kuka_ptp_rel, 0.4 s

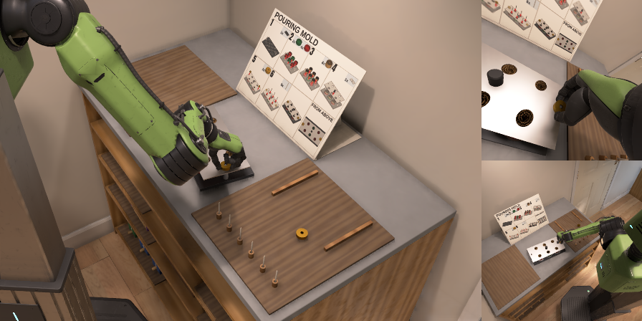R joints -29 41 103 -68 93, 276 -456 66, -1 4 -100, 33 -94 -4, 21, tips 13 28 124, 24 63 125, 6 64 124, -10 40 62. Torso joints 936. Base. Camera -799 -543 1120, 72 3 -69, 5 -100 1

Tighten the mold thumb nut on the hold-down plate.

PTP_REL {A1 13.15, A2 -6.83, A3 -7.07, A4 -25.24, A5 21.81}
GRIP(6.2)
SET_thumb({thumb_x -1.8, thumb_y -12.3, thumb_z 7.5})
SET_index({index_x 0.6, index_y 5.6, index_z 2.4})
SET_middle({middle_x 0.4, middle_y 4.7, middle_z 3.0})
SET_ring({ring_x 0.0, ring_y 0.5, ring_z -2.8})
